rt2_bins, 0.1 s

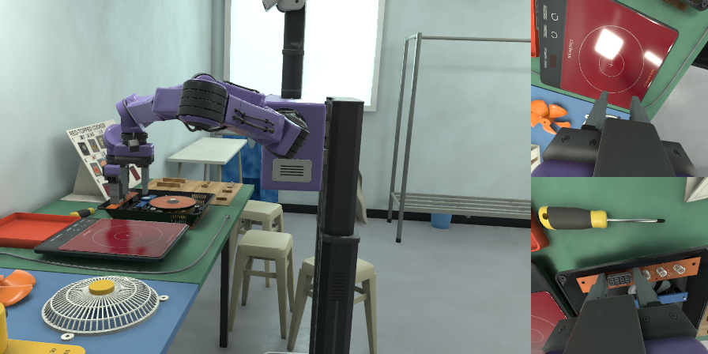R 617 -121 57, -1 0 -100, -10 -100 1, 48. L 465 205 179, 0 1 -100, -100 -7 0, 41. Base. Camera 108 1468 510, 1 -98 -22, -100 -1 4

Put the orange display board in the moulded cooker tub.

0 127 128 132 128 128 129 126 128 128 128 128 128 128 145 128 128 128
